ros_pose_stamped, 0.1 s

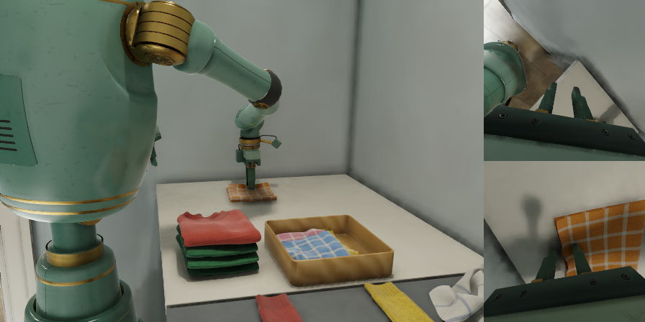R 552 -177 817, 1 -2 -100, -80 -60 1, 30. L 374 88 887, 30 0 -95, 91 -30 29, 30. Base. Camera -654 -786 1222, 86 46 -24, 47 -88 1
right_pose: {position: {x: 0.5525, y: -0.1773, z: 0.8169}, orientation: {x: 0.894, y: -0.448, z: 0.009, w: 0.009}}
right_gripper: {position: 0.0303}
left_pose: {position: {x: 0.3744, y: 0.0881, z: 0.8871}, orientation: {x: 0.796, y: 0.586, z: 0.125, w: 0.090}}
left_gripper: {position: 0.0298}
base: {forward: 0.0000, left: 0.0000, turn_left: 0.000}

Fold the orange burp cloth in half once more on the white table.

right_pose: {position: {x: 0.5528, y: -0.1774, z: 0.8154}, orientation: {x: 0.894, y: -0.448, z: 0.009, w: 0.009}}
right_gripper: {position: 0.0253}
left_pose: {position: {x: 0.3743, y: 0.0880, z: 0.8871}, orientation: {x: 0.796, y: 0.586, z: 0.125, w: 0.090}}
